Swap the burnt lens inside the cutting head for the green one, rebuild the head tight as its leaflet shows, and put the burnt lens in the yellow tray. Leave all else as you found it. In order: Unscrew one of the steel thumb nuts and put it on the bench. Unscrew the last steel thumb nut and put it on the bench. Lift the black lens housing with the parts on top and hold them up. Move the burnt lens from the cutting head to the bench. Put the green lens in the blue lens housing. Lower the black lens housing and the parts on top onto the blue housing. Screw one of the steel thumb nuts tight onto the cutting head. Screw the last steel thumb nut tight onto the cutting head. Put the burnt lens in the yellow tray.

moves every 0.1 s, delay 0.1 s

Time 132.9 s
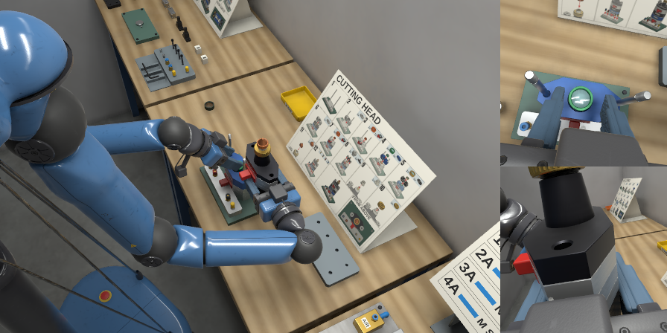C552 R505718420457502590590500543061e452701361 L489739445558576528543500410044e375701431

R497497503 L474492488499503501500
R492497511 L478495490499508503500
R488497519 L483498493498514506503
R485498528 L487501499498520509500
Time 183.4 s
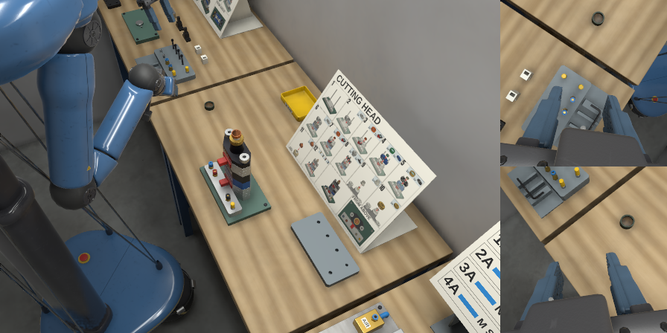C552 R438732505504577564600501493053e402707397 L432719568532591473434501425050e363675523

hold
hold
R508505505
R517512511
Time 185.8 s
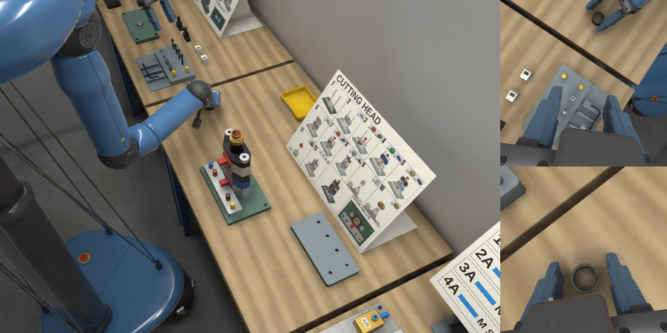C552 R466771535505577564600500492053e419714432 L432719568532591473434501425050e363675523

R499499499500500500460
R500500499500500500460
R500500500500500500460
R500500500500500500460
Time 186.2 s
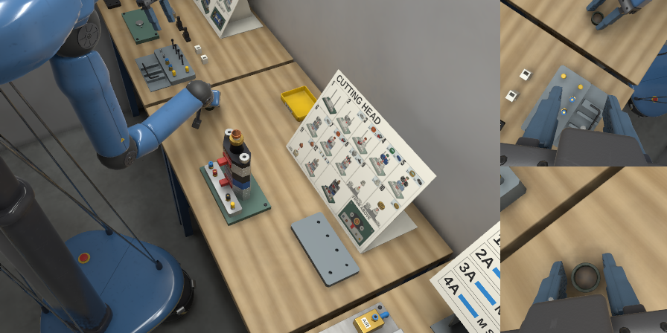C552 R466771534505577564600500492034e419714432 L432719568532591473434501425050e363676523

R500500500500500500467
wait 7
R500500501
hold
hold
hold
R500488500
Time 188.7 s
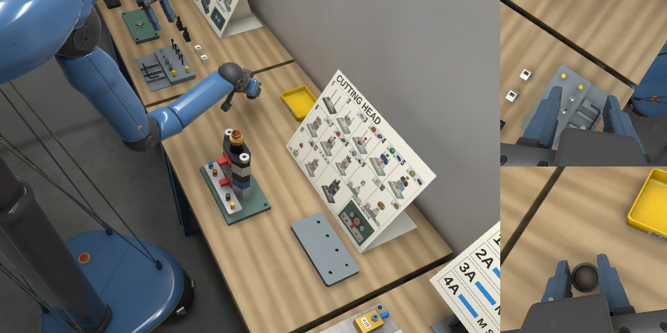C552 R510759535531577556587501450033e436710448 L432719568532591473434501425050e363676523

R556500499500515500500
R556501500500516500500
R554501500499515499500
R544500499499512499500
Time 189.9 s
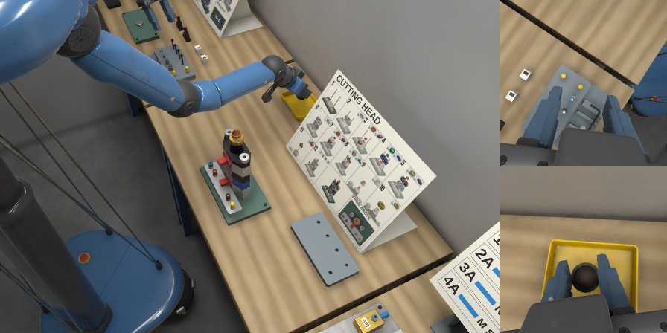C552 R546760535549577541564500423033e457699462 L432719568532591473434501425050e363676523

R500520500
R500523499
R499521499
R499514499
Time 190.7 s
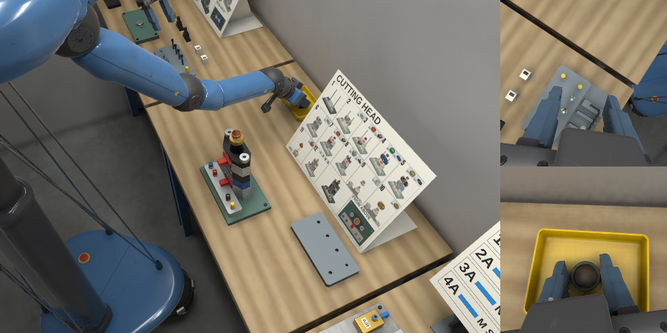C552 R546771535549577541564500424045e460696464 L431719568532591473434501425050e363676523

hold
hold
hold
hold
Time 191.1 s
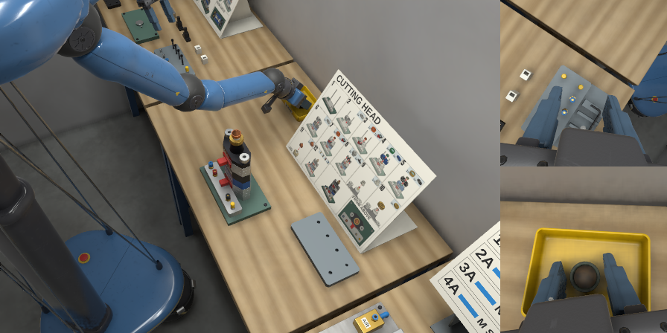C552 R546771535549577541564500424046e460696464 L432719568532591473434501425050e363676523

hold
hold
hold
R499489499
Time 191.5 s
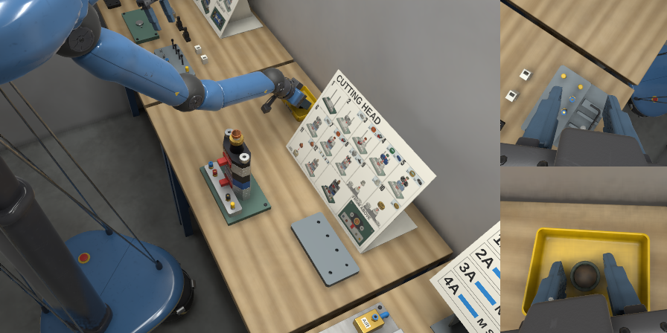C552 R546771535549577541564500424046e460696464 L432719568532591473434501425050e363676523

R497476497500500500505
R495468495499500501500
R494464493498500502511
R493468488497500504500
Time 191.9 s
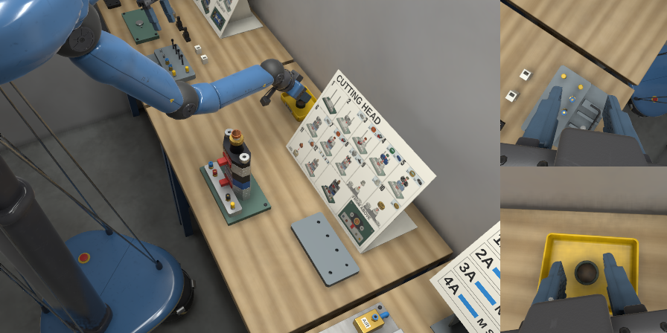C552 R544758533548578540564500423049e455700460 L432719568532591473434501425050e363676523

R491475481494500507519
R488476470491500511500
R486476462489500513507
R487480465491499512500
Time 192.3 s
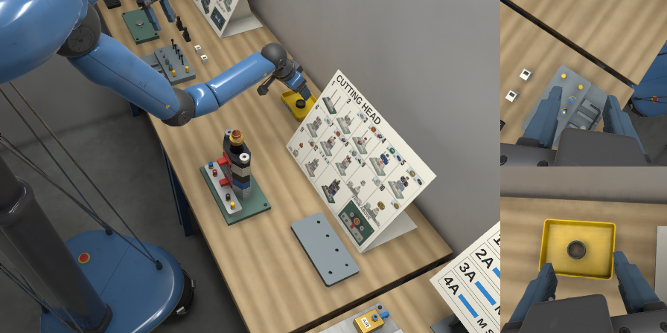C552 R539747521536588530564500423076e454702456 L432719568532591473434501425050e363676523

R489486473493499509500
R494493485495500505500
hold
hold
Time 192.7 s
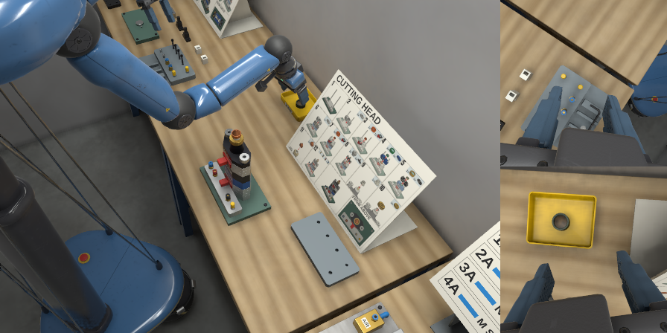C552 R536743514528593524565500424076e455702455 L432719568532591473434501425050e363676523

hold
hold
hold
hold
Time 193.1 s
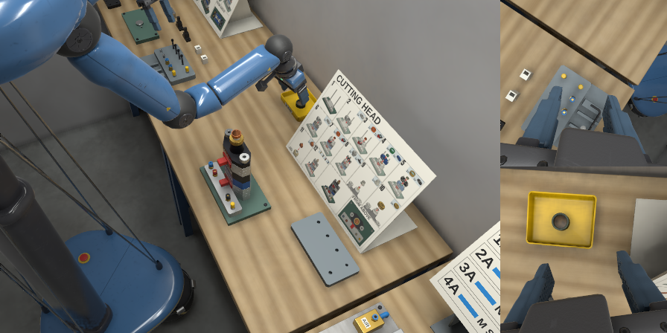C552 R536743514528593524565500424076e455702455 L432719568532591473434501425050e363676523

hold
hold
hold
hold
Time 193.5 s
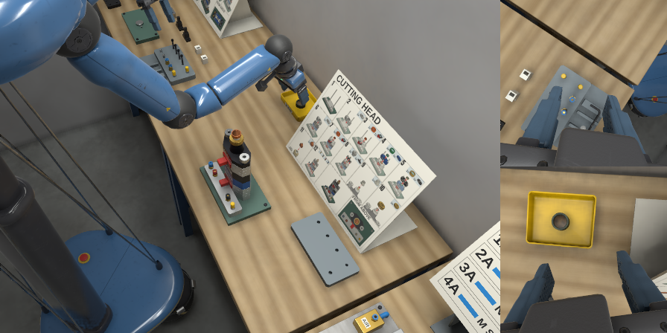C552 R536743514528593524565500424076e455702455 L432719568532591473434501425050e363676523

hold
hold
hold
hold
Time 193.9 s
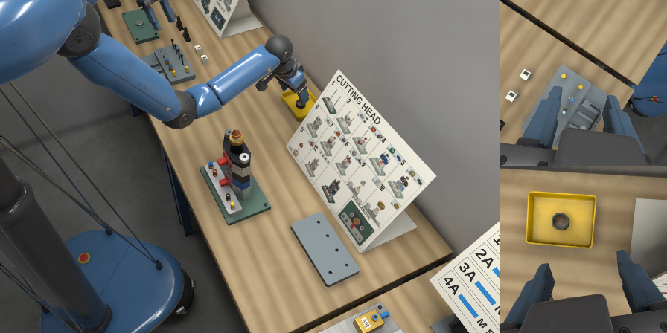C552 R536743514528593524565500424076e455702455 L432719568532591473434501425050e363676523

done
